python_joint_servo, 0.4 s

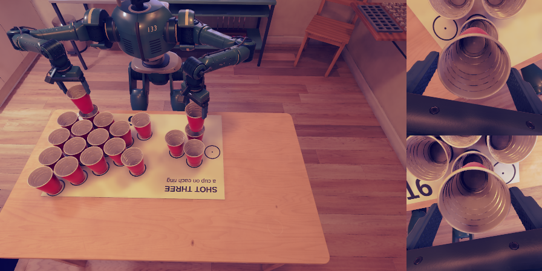R joints 99 69 -81 125 -77 102 -122, 350 -272 250, 0 0 -100, 1 -100 0, 90. L joints 99 52 -83 98 98 -103 3, 464 263 264, -1 0 -100, -70 -71 0, 90. Torso joints 333. Base. Camera 1108 296 975, -58 0 -81, -1 100 1
right.servo_j([1.730, 1.202, -1.420, 2.188, -1.350, 1.775, -2.136])
right.gripper.move(0.090)
left.servo_j([1.724, 0.915, -1.445, 1.716, 1.704, -1.805, 0.046])
left.gripper.move(0.090)
torso.move(0.333)
base.move(0.000, 0.000, 0.000)

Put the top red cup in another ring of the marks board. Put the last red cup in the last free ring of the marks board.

right.servo_j([1.755, 1.296, -1.382, 2.203, -1.310, 1.828, -2.283])
right.gripper.move(0.089)
left.servo_j([1.732, 0.932, -1.450, 1.645, 1.691, -1.817, -0.202])
left.gripper.move(0.089)
torso.move(0.332)
